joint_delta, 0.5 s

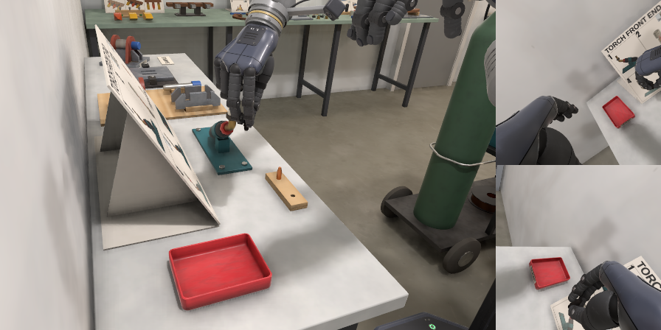R joints 45 92 -94 76 103 -46 -16, 616 -168 189, 6 5 -100, 73 67 8, 1, tips 15 38 125, 24 55 125, 6 53 125, -10 42 59, -22 40 54. L joints -44 74 23 89 -45 -115 -6, 520 31 359, 0 0 -100, -100 0 0, 96, tips 15 12 123, 21 -106 124, 4 -106 125, -13 -107 122, -28 -104 102. Torso joints 656. Base. Camera 812 355 421, -31 -81 -50, -94 33 5

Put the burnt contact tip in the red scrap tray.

R361561369504285592965499t500508498i500497499m500496498r500500500l500500500 L500501499499499499500500
